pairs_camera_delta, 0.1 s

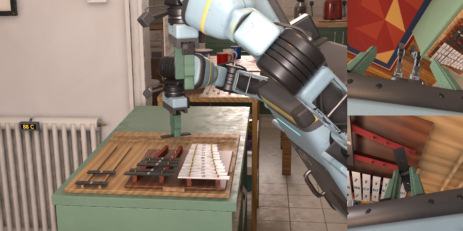R 7 53 1842, 4 97 26, -31 -23 92, 19. L 23 -81 1259, 3 97 25, -15 -24 96, 110. Base. Camera 600, -3 -97 -25

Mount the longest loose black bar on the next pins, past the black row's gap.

R: position x=-16 y=+12 z=-37 rotation rx=+0.4 ry=+15.0 rz=+3.8 grip=-19 | L: position x=+0 y=+0 z=+0 | base forward=+0 left=+0 turn_left=+0.0
